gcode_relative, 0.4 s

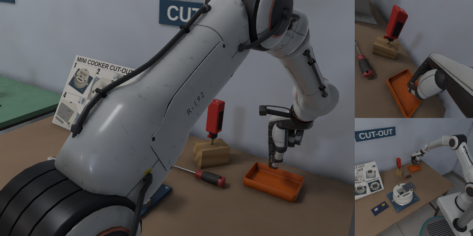R 786 168 92, -1 0 -100, 71 70 -1, 0, tips 22 51 176, 23 80 178, 9 64 89, -14 61 80, -31 59 73. Base. Camera -40 -254 590, 64 66 -39, 73 -68 5

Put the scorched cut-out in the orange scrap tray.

G91 G1 X10.3 Y-7.5 Z-13.1 A0.0 B0.0 C1.0 S0.0
